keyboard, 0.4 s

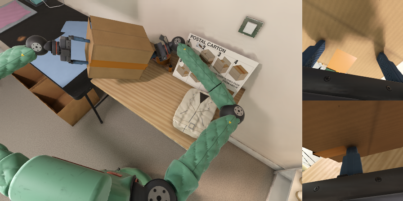R -47 725 710, -93 31 -22, -23 0 97, 0. L -349 585 621, 88 42 22, 31 -86 40, 109. Camera 1703, -2 87 49, 100 2 0

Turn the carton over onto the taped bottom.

R> d4 f18 s2 e2 l2 L> d14 f25 s46 i19 e9 j4 x1
